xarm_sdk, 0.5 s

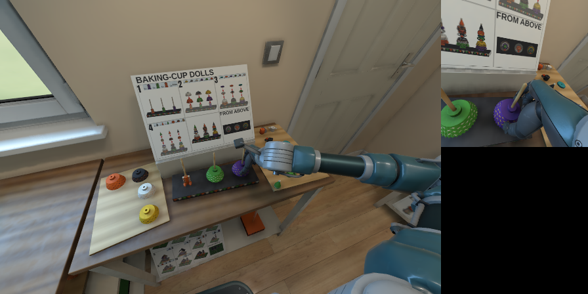R 475 -205 830, 16 31 -94, 89 -45 0, 33, tips 15 12 124, 15 76 125, 6 44 66, -10 41 59, -21 40 54. Base. Head -14 43. Camera 132 -25 1283, 71 -18 -68, -25 -97 0
arm.set_servo_cartesian([475.2, -205.0, 830.4, 179.7, -20.3, 63.2])
arm.set_gripper_position(293)
arm.move_thumb(15.1, 11.9, 124.3)
arm.move_index(15.5, 76.4, 125.2)
arm.move_middle(6.4, 43.7, 66.2)
arm.move_ring(-9.6, 41.2, 59.0)
arm.move_little(-21.4, 40.2, 53.9)
base.move(0.0, 0.0, 0.0)
head.move(-14.4, 43.1)

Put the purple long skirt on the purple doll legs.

arm.set_servo_cartesian([475.2, -204.7, 829.9, 179.7, -20.3, 63.2])
arm.set_gripper_position(329)
arm.move_thumb(15.0, 8.7, 124.3)
arm.move_index(15.2, 79.4, 125.3)
arm.move_middle(6.4, 43.7, 66.1)
arm.move_ring(-9.6, 41.3, 58.6)
arm.move_little(-21.1, 40.2, 54.0)
